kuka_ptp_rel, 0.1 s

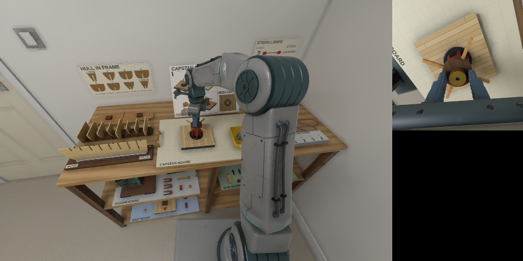R joints -1 25 20 94 -10 63 128, 554 145 127, -1 -1 -100, 97 -24 -1, 38. Torso joints 379. Camera 5 150 613, 71 -1 -71, -1 -100 0

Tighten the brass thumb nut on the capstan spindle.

PTP_REL {A1 1.67, A2 0.35, A3 2.35, A4 0.05, A5 -1.10, A6 0.06, A7 -11.83}
